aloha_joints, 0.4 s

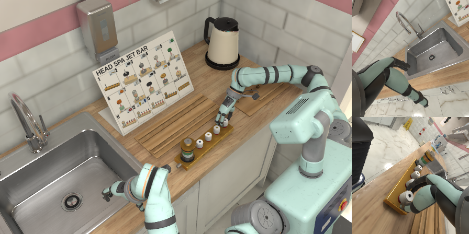R joints 87 66 -62 105 135 -75 -12, 486 -109 55, -1 -1 -100, 2 100 -1, 33, tips 12 17 104, 20 62 105, 5 63 105. L joints 133 125 -76 114 137 -125 83, 356 478 272, 0 1 -100, -91 -42 -1, 81, tips 13 10 103, 18 -89 104, 3 -90 105. Torso joints 178. Base. Camera -89 690 1118, 50 -46 -73, -68 -73 -1
[2.316, 2.177, -1.332, 1.996, 2.383, -2.187, 1.455, 1.00, 0.013, 0.010, 0.103, 0.018, -0.089, 0.104, 0.003, -0.090, 0.105, 1.525, 1.148, -1.077, 1.835, 2.353, -1.314, -0.214, 0.41, 0.012, 0.017, 0.104, 0.020, 0.062, 0.105, 0.005, 0.063, 0.105, 0.178, 0.000, 0.000, 0.000]

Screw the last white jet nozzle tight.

[2.316, 2.178, -1.329, 1.998, 2.386, -2.191, 1.458, 1.00, 0.013, 0.010, 0.103, 0.018, -0.089, 0.104, 0.003, -0.090, 0.105, 1.546, 0.989, -1.055, 1.592, 2.712, -1.745, -0.626, 0.30, 0.012, 0.022, 0.104, 0.020, 0.057, 0.105, 0.006, 0.058, 0.105, 0.178, 0.000, 0.000, 0.000]
